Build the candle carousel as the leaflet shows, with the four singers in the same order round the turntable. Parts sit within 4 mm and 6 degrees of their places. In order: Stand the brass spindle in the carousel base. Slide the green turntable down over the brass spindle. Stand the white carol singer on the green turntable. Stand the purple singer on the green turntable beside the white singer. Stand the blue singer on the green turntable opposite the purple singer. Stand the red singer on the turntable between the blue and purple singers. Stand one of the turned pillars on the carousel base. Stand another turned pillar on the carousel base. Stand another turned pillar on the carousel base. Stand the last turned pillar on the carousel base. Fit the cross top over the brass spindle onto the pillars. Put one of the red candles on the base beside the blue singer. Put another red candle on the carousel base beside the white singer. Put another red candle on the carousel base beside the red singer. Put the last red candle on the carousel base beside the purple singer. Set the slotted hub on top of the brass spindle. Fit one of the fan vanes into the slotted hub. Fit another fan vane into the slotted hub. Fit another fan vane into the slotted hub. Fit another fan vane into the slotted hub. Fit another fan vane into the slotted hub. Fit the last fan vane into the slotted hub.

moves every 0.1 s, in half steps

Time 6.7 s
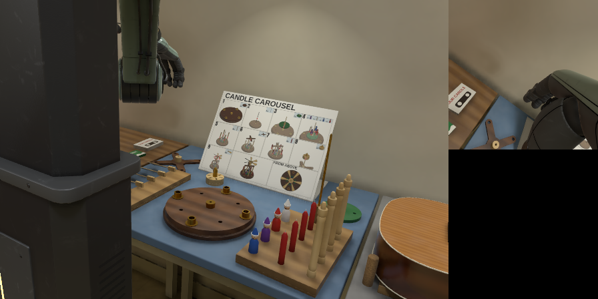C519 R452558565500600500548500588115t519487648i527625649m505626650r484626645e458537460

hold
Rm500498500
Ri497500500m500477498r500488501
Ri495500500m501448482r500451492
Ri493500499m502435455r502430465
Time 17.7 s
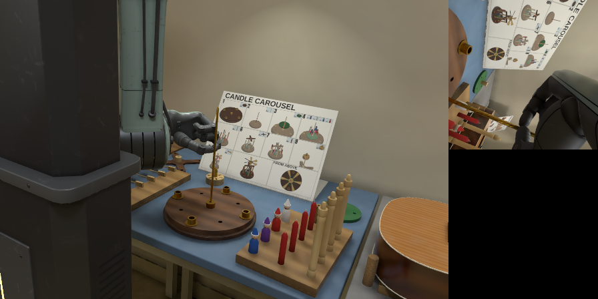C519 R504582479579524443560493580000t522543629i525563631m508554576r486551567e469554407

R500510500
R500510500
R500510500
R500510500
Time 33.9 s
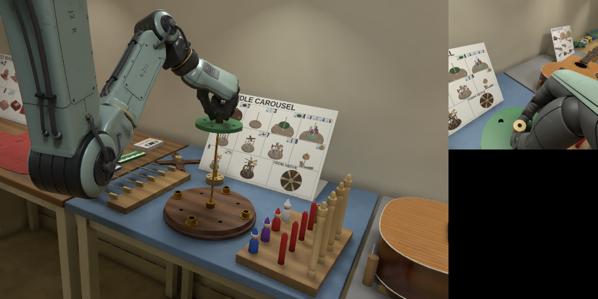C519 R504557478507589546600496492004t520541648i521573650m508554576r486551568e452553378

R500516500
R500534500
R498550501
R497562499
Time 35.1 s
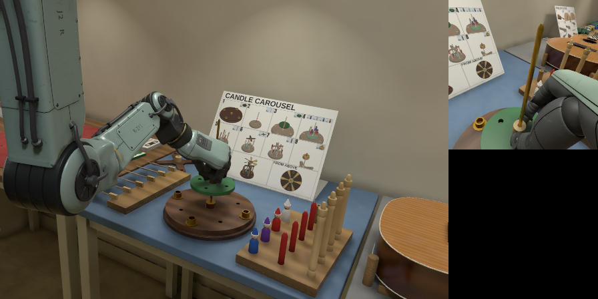C519 R502601479508589546600496491004t520541648i521573650m508554576r486551568e449554367

R497556502
R498544501
R499532498
R499522498t500509498i501491498
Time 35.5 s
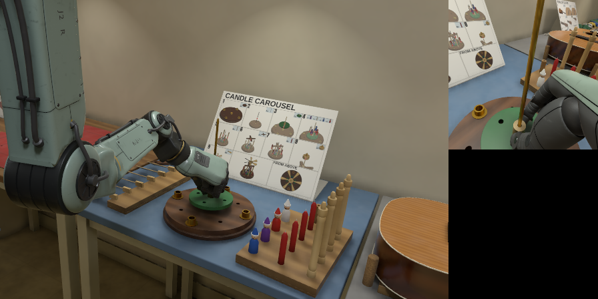C519 R502610479508589546599496491004t520541648i521573650m508554576r486551568e449554367

R500510500t500503499i500497499
R501500502t500499500i500500499
Ri500501500
Rt501499500i500501500
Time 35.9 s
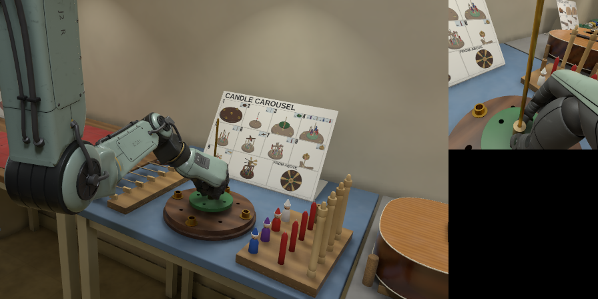C519 R502611479508589546599496491006t519539649i521575650m508554576r486551568e449554367

Ri500501500
Rt501497500i500502500
Rt500493500i499507500m500499503r500499503
R499498498t500491500i499508500m500498505r500498507
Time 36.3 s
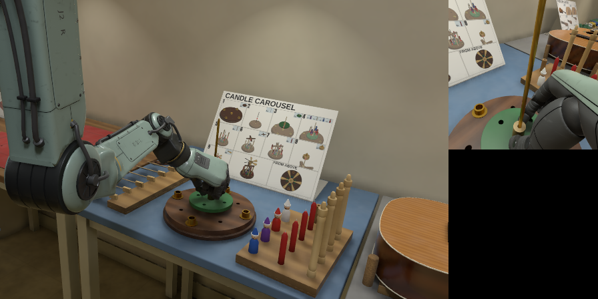C519 R502611479508589546599496491013t520534649i521579650m508553578r486551569e449554367

R498488494t499493500m500499509r500497508
R498476485m500501506r500498508
R499462477m500500504
R502454473t500499500m500500503r500500503
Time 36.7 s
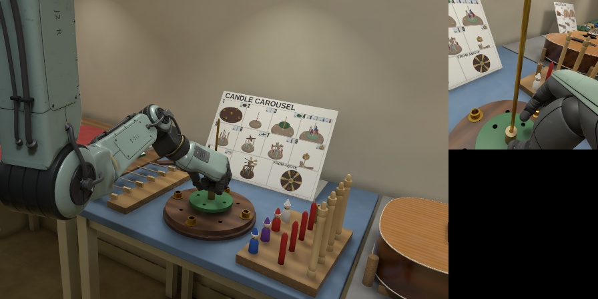C519 R502604475508589546599496491020t519529649i520584650m508553585r486548578e449554364

R512458474496500500500m500500503r500500502
R526466481491500501500
R553472490487502501500m499500503
R578472496479504501500
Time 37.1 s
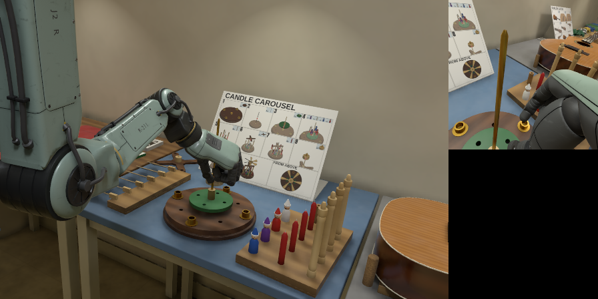C519 R510597471507592539599496490020t519529649i520584650m508553588r486548580e449554364

R598476502473504503500
R613484506471504502500m500500501
R618498510468504501500
R613510511468504501500
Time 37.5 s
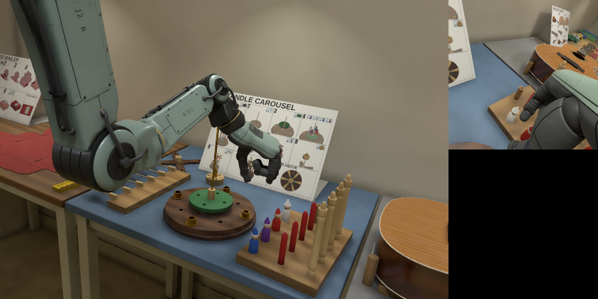C519 R535596472505598517599496489020t519529649i520584650m508552590r486548580e458552383

R598520509472504501500
R581528505478502500500
R559532503483502499500
R539532501487502499500
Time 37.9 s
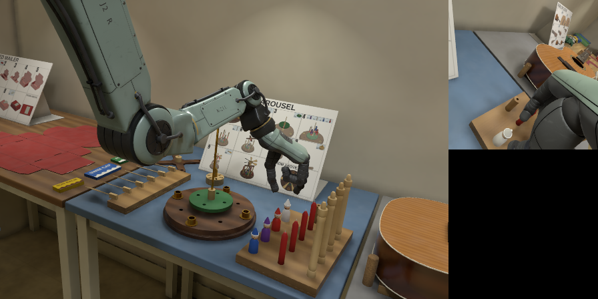C519 R551602472504600501599496487020t519529649i520584650m508552590r486548580e470546397

R518530503
R504528502
R498516501
hold
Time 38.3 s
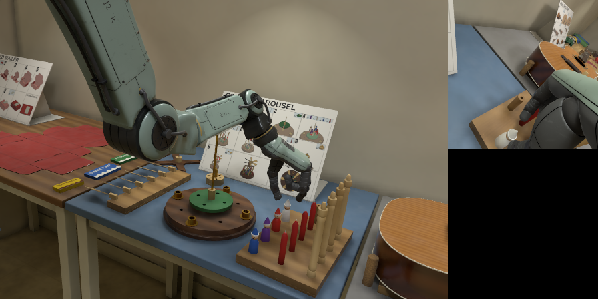C519 R553607472505600499599495487020t519529649i520584650m508552590r486548580e472545400

R500500500
hold
R501504502
R501516502
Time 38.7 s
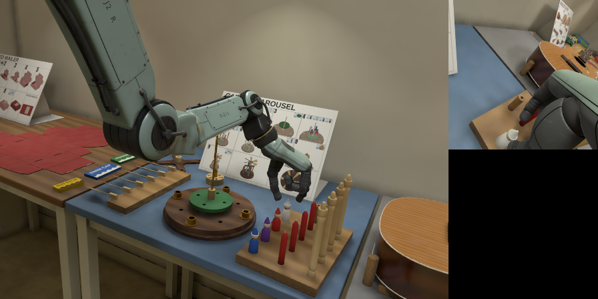C519 R553608472505600499599495487020t519529649i520584650m508552590r486548580e472545400

R501530502
R502542499
R502544499
R500538500
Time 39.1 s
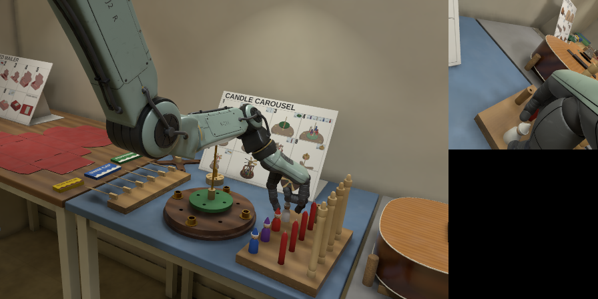C519 R553617472505600499599495487020t519529649i520584650m508552590r486548580e473544401

R498526501t500502500i500499500
R498514501t500505500i500496500
R498504501
Rt500504500i500495500
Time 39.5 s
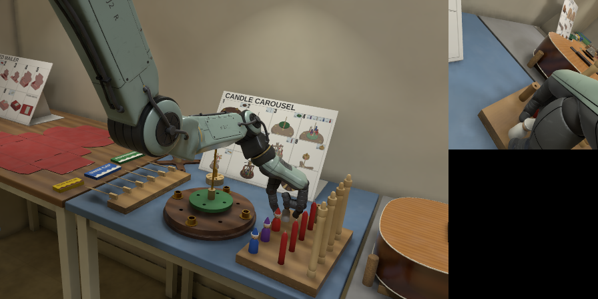C519 R553619473505600499599495487014t520533649i520581650m508552590r486548580e473544402

Rt500504500i500495500
Rt500504500
Rt500504500i501495500
Rt500504500i501495500
